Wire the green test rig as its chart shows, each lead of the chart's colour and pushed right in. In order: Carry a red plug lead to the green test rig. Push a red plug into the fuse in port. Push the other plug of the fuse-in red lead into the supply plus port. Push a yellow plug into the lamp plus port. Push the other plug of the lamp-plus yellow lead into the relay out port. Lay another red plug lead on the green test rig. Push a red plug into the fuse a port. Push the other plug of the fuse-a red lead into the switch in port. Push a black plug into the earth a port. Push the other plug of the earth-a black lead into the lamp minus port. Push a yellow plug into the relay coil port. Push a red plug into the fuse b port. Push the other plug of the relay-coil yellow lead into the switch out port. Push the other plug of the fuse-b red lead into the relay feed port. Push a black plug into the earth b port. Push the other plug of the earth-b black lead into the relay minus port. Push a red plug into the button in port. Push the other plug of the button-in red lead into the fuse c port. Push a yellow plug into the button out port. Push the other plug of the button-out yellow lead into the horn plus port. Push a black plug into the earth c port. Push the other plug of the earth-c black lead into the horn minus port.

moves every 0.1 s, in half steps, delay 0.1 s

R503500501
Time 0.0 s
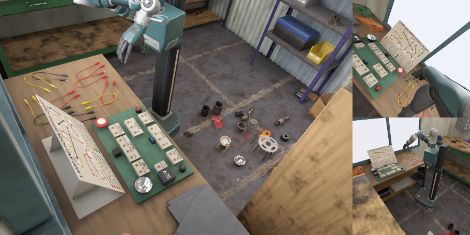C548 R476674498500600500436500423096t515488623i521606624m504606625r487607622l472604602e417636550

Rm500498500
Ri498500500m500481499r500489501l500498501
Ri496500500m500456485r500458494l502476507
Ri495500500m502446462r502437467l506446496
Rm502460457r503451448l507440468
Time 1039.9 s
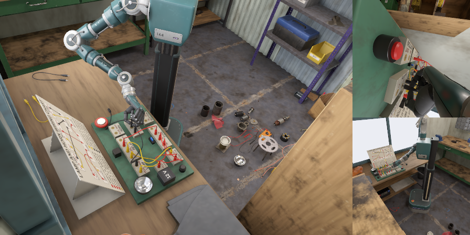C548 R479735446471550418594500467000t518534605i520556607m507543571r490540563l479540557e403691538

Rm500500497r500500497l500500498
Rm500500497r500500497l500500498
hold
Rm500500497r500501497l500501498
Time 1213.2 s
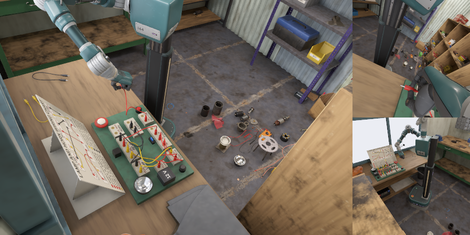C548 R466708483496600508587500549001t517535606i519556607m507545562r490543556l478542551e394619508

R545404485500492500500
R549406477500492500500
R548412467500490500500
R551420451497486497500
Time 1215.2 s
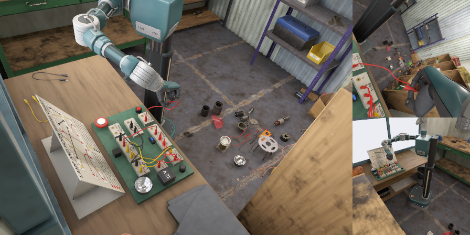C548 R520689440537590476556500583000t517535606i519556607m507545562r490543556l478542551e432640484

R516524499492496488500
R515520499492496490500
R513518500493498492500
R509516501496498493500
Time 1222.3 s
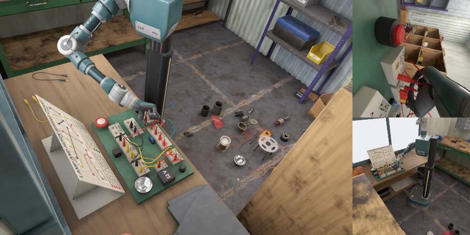C548 R505733448544547424588495548000t517535606i520555608m507545562r490543556l478542551e401688520

hold
R503502501
R503504501
hold
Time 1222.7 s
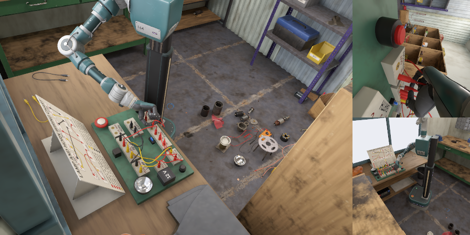C548 R505733448544547424588495548000t517535606i520556608m507545562r490543556l478542551e401689520

R503500501
hold
hold
hold
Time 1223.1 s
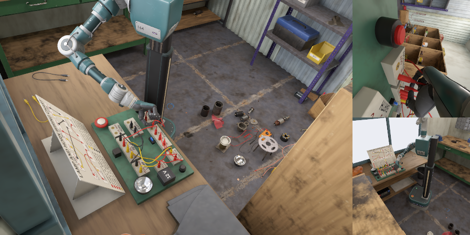C548 R505733448544547424588495548000t517535606i520556608m507545562r490543556l478542551e401689520

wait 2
R500500500
R500498500
hold
R502498499
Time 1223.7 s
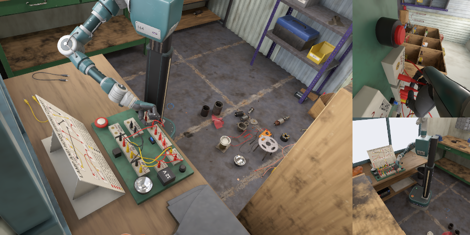C548 R505733448544547424588495548000t517535606i520555608m507545562r490543556l478542551e401689520

hold
hold
R502500499
hold
R504502501
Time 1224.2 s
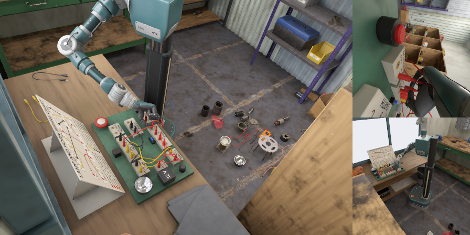C548 R505733448544547424588495548000t517535606i520555608m507545562r490543556l478542551e401689520

R505502502
R503504503
hold
hold
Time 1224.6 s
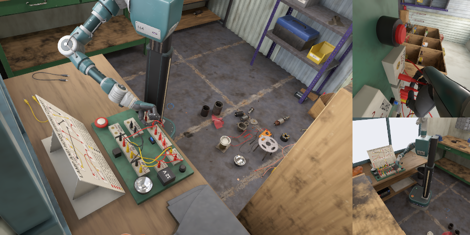C548 R505733448544547424588495548000t516535606i520556608m507545562r490543556l478542551e401689520

R502500499
hold
R503500501
hold
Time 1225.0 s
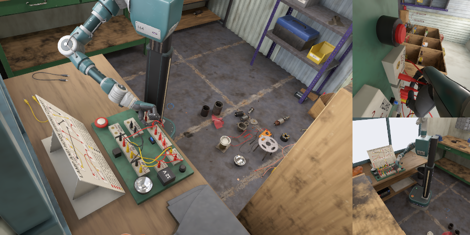C548 R505733448544547424588495548000t516535606i520556608m507545562r490543556l478542551e401689520

hold
hold
hold
R503498501
R504498501
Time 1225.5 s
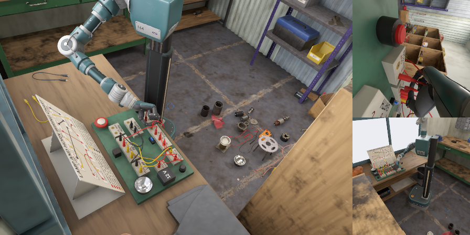C548 R505733448544547424588495548000t516535606i520555608m507545562r490543556l478542551e401689520

R506498500
hold
R504500501
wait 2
R503502501
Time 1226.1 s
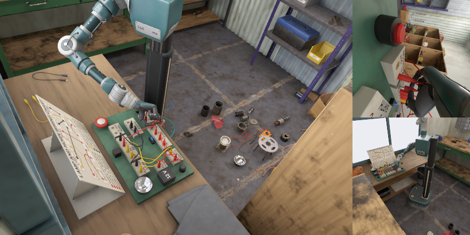C548 R506733448544547424588495548000t517535606i520555608m507545562r490543556l478542551e402689520

hold
R503502501
hold
R502502499
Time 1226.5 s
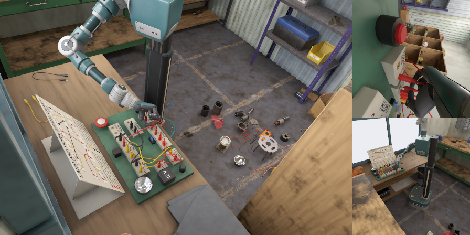C548 R506733448544547424588495548000t517535606i520555608m507545562r490543556l478542551e402689520

R502502499
R503502501
hold
R503502503
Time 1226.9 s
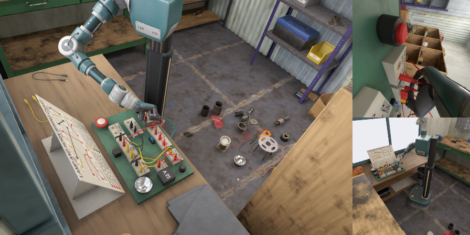C548 R506734448544547424588495548000t517535606i520555608m507545562r490543556l478542551e402689520

R503504501
R503504501
R503500501
hold
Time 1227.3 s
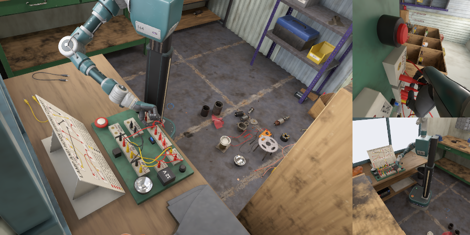C548 R506734448544547424588495548000t516535606i520555608m507545562r490543556l478542551e402689520

hold
hold
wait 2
R501500502
R501502502t502512494i501489494
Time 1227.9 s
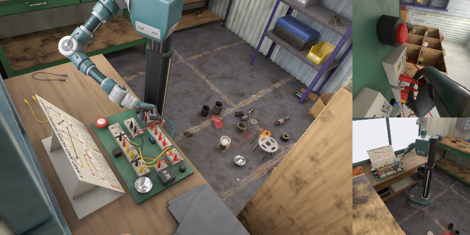C548 R506734448544547424588495548000t516535606i520555608m507545562r490543556l478542551e402689520

R501502502t502513493i501488493
R501502502
R499502503
hold
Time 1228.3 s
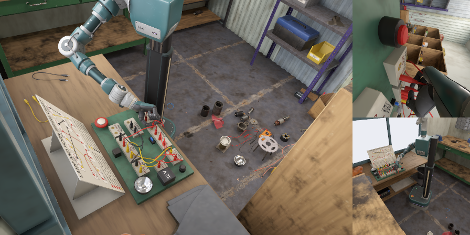C548 R506734448544547424588495548000t516535606i519555608m507545562r490543556l478542551e402689520

hold
hold
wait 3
R501502502t503515492i502486492
R501504502i503485491
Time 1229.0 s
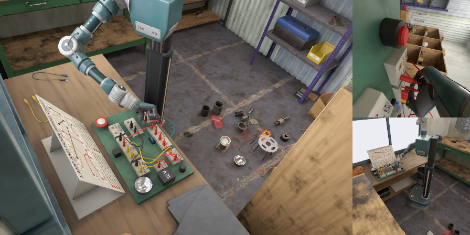C548 R505734448545547424588495548000t516535606i519555608m507545562r490543556l478542551e402690521

Rt504516491
Rt504516491
hold
hold
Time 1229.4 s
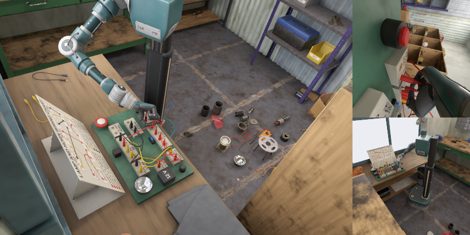C548 R505734448544547424588495548000t516535606i519555608m507545562r490543556l478542551e402690521

hold
R503504501
R502506499
hold
hold
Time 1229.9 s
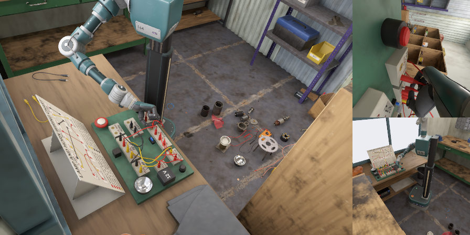C548 R505735448544547424588495548000t516535606i519555608m507545562r490543556l478542551e402690521

hold
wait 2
R503508501
hold
R503508501
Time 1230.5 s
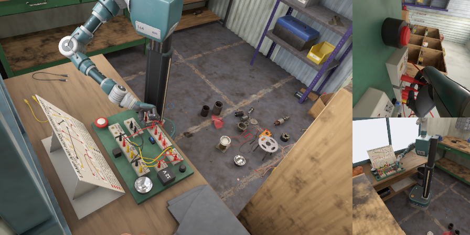C548 R505735448544547424588495548000t516535606i519555608m507545562r490543556l478542551e402690521

hold
hold
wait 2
R503508501
R503510501
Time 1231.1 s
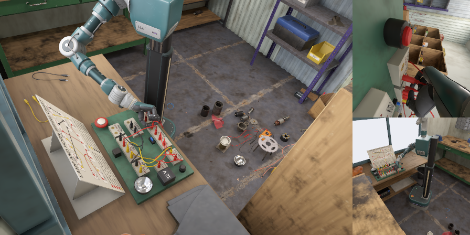C548 R505735448544547424588495548000t516535606i519555608m507545562r490543556l478542551e402691521

hold
hold
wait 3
R503512503
hold
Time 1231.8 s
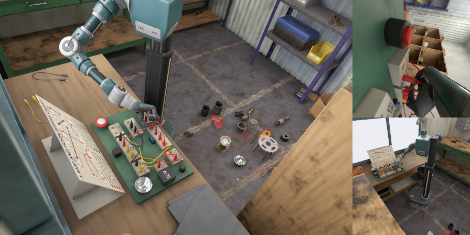C548 R505735448544547424588495548000t515535606i519555608m507545562r490543556l478542551e402691521

hold
R503512501
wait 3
R503512501
R503514501
hold
hold
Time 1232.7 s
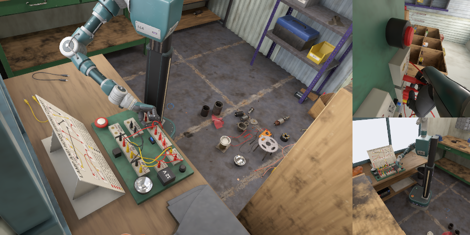C548 R505736448545547424588495548000t514536605i519555608m507545562r490543556l478542551e403691521

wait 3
R501514502
hold
R500516500
hold
hold
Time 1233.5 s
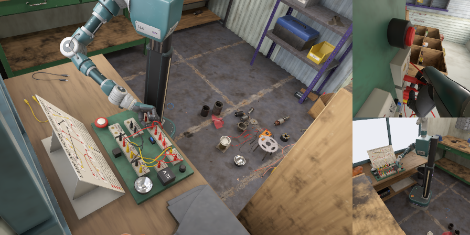C548 R505736448545547424588495548000t514536605i519555608m507545562r490543556l478542551e403692522

hold
hold
hold
R501516502
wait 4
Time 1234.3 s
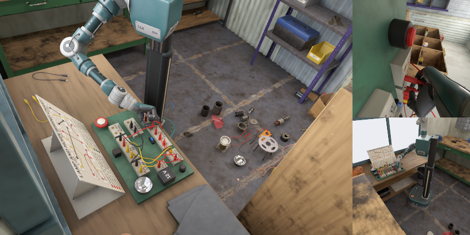C548 R505736448545547424588495548000t513536605i519555608m507545562r490543556l478542551e403692522

hold
R500516500
hold
R501516502
R501516502
hold
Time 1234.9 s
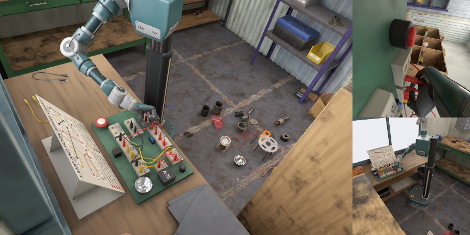C548 R505736448545547424588495548000t513536605i519555608m507545562r490543556l478542551e403692522

hold
hold
R501518502
hold
R501518502
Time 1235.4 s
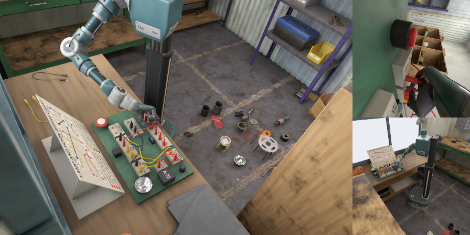C548 R505737448545547424588495548000t513536605i519555608m507545562r490543556l478542551e403692522

hold
hold
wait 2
R501512502
R500514500
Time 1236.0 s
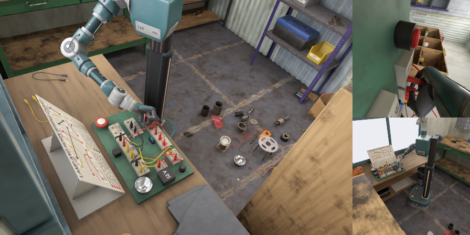C548 R505738448545547424588495548000t514536605i519555608m507545562r490543556l478542551e403693523

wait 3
R501514502
hold
hold
R500512500
R500508500
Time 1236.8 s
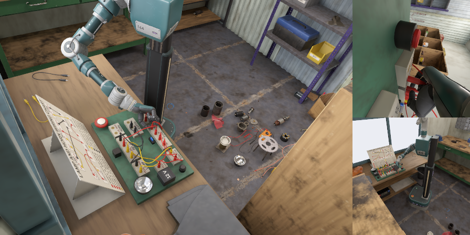C548 R505738448545547424588495548000t514536605i519556608m507545562r490543556l478542551e403693523

R500506500
R500504500
R500502500
R500500500
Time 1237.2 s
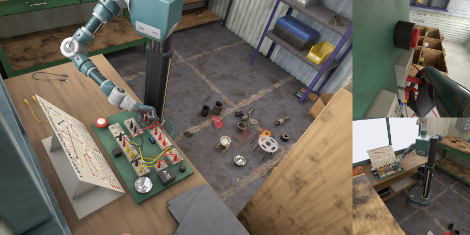C548 R505737448545547424588495548000t515536605i519556608m507545562r490543556l478542551e403693523

R502500499
R503498501500500500500
hold
hold
hold
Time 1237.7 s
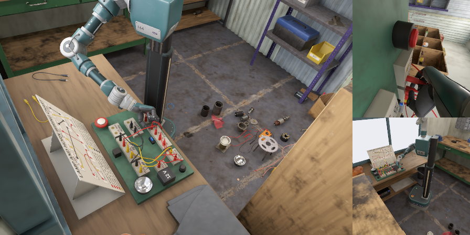C548 R505737448545547424588494548000t515536606i519555608m507545562r490543556l478542551e403692522

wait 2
R502496499
hold
R502494499
R503496501
hold
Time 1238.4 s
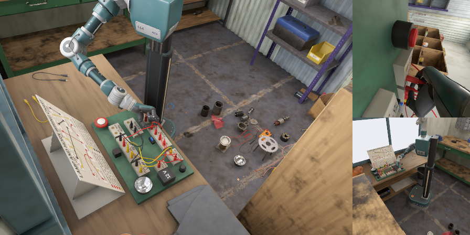C548 R504737448545547424588494548000t516535606i519555608m507545562r490543556l478542551e403692522

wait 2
Rt503514492i503487491m500500501r500500501
R502498499t502507497i501495496m500499505r500499502l501498502
Rt502498501i500505499m500499506r500498507l501497505
Rt501495501i499508500m500499506r500498508l501498507
R503502501t501494501i499508500l500499506
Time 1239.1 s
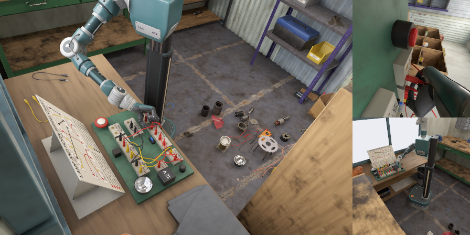C548 R504736448545547424588494548002t518534606i519558607m507544567r490541561l479539555e403692522

Rm500500506r500499503l500500503
Rt500499500i500501500r500500502l500500502
hold
hold
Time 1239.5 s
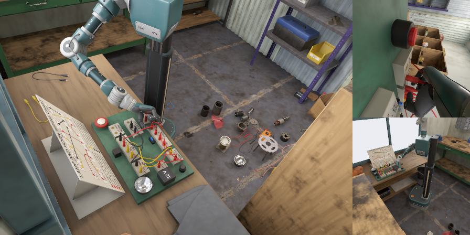C548 R505737448545547424588494548009t518530607i518564608m507544574r490540566l479539560e403692522

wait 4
R499496504
R498492507
R498488507
R501486508
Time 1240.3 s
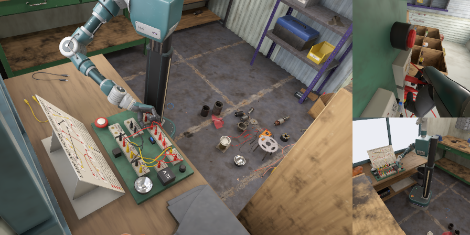C548 R504736449545547424588495548009t518530607i518564608m507544574r490540566l479539560e401691522

R500484506
R498484507501500502500
R500478506503500503500
R500474506504500505500
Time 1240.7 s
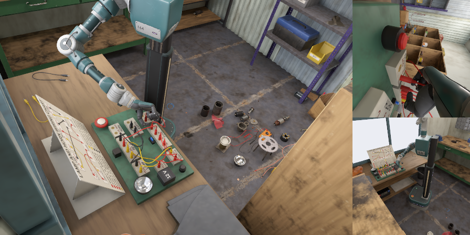C548 R503733450544547424588495548009t518530607i518564608m507544574r490540566l479539560e400688522

R500466506506500506500
R500462506507498508500
R501456508508498510500
R501458508508500510500
